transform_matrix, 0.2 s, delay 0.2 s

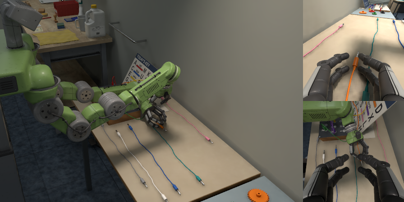R 658 -27 208, 4 53 -85, 100 -8 0, 21, tips 18 -18 146, 18 18 147, -18 18 147, -18 -19 146. L 707 23 27, 28 -81 -51, -95 -32 0, 21, tips 18 18 147, 18 -18 147, -18 -18 146, -18 19 146. Base. Camera -61 -1358 1051, 40 78 -49, 89 -45 1
right matrix: 0.063 0.997 0.042 0.658 0.846 -0.076 0.527 -0.027 0.529 0.002 -0.849 0.208; gripper: 0.021; thumb: 0.018 -0.018 0.146; index: 0.018 0.018 0.147; middle: -0.018 0.018 0.147; ring: -0.018 -0.019 0.146
left matrix: 0.164 -0.946 0.278 0.707 -0.481 -0.323 -0.815 0.023 0.861 0.000 -0.509 0.027; gripper: 0.021; thumb: 0.018 0.018 0.147; index: 0.018 -0.018 0.147; middle: -0.018 -0.018 0.146; ring: -0.018 0.019 0.146
base: 0.000 0.000 0.000

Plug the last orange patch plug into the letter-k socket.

right thumb: 0.018 -0.019 0.146; index: 0.018 0.019 0.147; middle: -0.018 0.019 0.147
left matrix: 0.167 -0.946 0.279 0.706 -0.482 -0.325 -0.813 0.023 0.860 0.001 -0.510 0.025; gripper: 0.016; thumb: 0.018 0.015 0.147; index: 0.018 -0.015 0.147; middle: -0.018 -0.016 0.146; ring: -0.018 0.017 0.146
